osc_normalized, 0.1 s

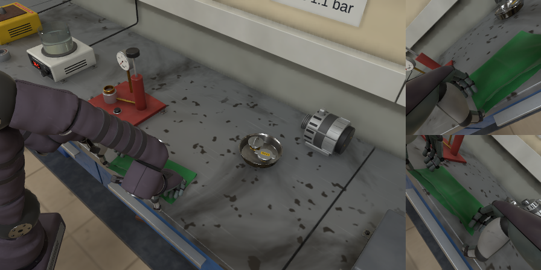R 201 -522 31, 0 1 -100, 91 -40 0, 41, tips 15 14 140, 21 70 141, 4 70 141, -13 71 136, -28 73 121. L 383 -352 28, 2 -2 -100, -74 67 -3, 41, tips 15 -14 140, 21 -70 141, 4 -70 141, -13 -71 136, -27 -73 121. Camera -406 -609 856, 73 -4 -68, -5 -100 0

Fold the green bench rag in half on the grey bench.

[0.080, -0.012, 0.058, -0.016, -0.015, -0.041, 0.14, 0.000, -0.011, 0.000, 0.000, 0.000, 0.000, 0.000, 0.000, 0.000, 0.000, 0.000, 0.000, 0.000, 0.000, 0.000, -0.013, 0.019, 0.084, 0.000, 0.000, 0.000, 0.15, 0.000, 0.020, 0.000, 0.000, -0.017, 0.000, 0.000, -0.016, 0.000, 0.000, -0.017, 0.000, 0.000, -0.017, 0.000]
